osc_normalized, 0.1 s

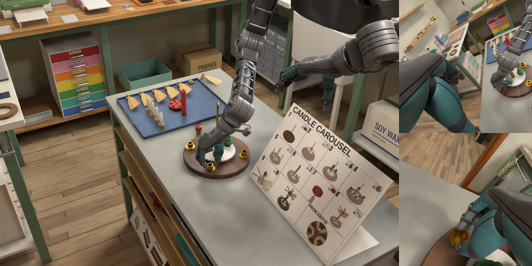R 479 29 51, 1 3 -100, 97 -26 0, 17, tips 14 30 124, 24 63 126, 6 62 126, -10 43 56. L 400 344 461, 7 -16 -98, -40 90 -18, 96, tips 15 12 123, 21 -106 124, 4 -106 125, -13 -107 122. Base. Camera 1013 968 956, -38 -72 -58, -88 47 -1

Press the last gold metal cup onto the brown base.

[0.000, 0.000, 0.026, 0.000, 0.000, 0.000, 0.26, 0.000, 0.010, 0.000, -0.001, -0.009, 0.000, 0.000, 0.000, 0.000, 0.000, -0.006, 0.013, 0.000, 0.000, 0.000, 0.000, 0.000, 0.000, -1.00, 0.000, 0.000, 0.000, 0.000, 0.000, 0.000, 0.000, 0.000, 0.000, 0.000, 0.000, 0.000, 0.000, 0.000, 0.000]
